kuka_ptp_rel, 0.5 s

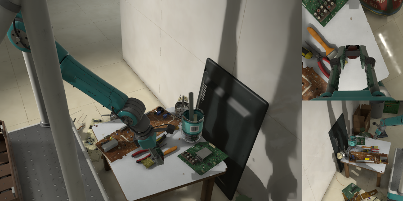R joints 42 -5 63 10 -35 -20, 615 -258 93, 35 -20 -91, -48 -87 0, 29. Camera 231 -943 953, 36 71 -61, 89 -45 0

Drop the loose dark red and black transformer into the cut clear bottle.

PTP_REL {A1 -0.56, A2 -0.43, A3 1.64, A4 0.24, A5 -1.08, A6 -1.28}
GRIP(0.5)
